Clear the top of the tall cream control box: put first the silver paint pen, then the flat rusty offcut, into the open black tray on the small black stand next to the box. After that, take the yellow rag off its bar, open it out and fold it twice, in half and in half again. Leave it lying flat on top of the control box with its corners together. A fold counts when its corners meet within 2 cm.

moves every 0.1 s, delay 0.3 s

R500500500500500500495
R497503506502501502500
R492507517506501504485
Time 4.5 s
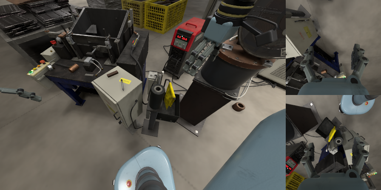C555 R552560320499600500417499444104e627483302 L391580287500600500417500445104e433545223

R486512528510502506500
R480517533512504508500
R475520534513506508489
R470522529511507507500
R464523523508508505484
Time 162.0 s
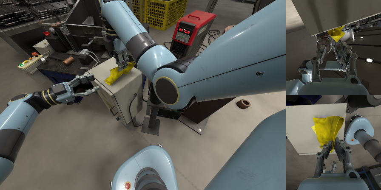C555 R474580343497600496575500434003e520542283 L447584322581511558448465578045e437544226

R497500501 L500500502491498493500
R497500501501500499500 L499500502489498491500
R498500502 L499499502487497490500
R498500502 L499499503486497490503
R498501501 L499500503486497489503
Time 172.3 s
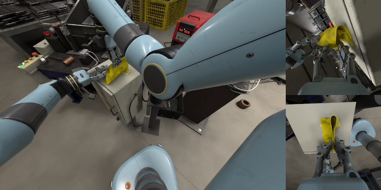C555 R466578347500600500575500434003e514537286 L454586346567516573452584525021e441536241

hold
hold
L500500500500500500493
L500500500500500500493
hold
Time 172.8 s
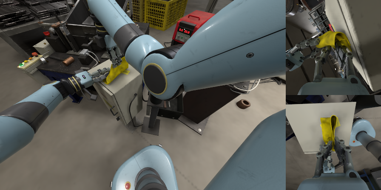C555 R466578347500600500575500434003e514537286 L455588345568517571453585524014e440535242

L500499499500500500495
hold
hold
hold
hold
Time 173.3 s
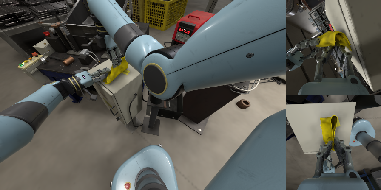C555 R466578347500600500575500434003e514537286 L455588345568517571454585524003e440535242

hold
hold
L500498497503502503500
L499496493507504506500
L498494490510505508500
L498492489512506509500
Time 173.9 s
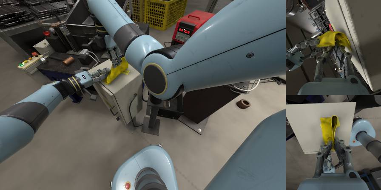C555 R466578347500600500575500434003e514537286 L455587345568517571452584526002e440535241

L499492488514507510500
L499491489514507511500
L498492490515506511500
L499492491515505510500
L499493492515505510500
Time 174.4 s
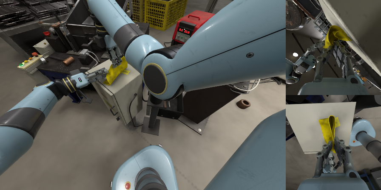C555 R466578347500600500575500434003e514537286 L454584339573515567443566548002e441539236

L500494493515505510500
L499494494515504509500
L499495494513504508500
L499496495510503507500
L499497496506502505500
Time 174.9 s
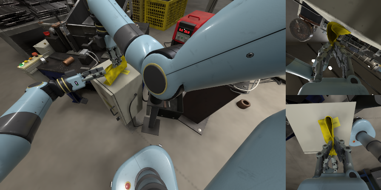C555 R466578347500600500575500434003e514537286 L454580335576510564438538569002e441541234

L500499497503501502500
hold
L499500499
hold
L500500499500500501500
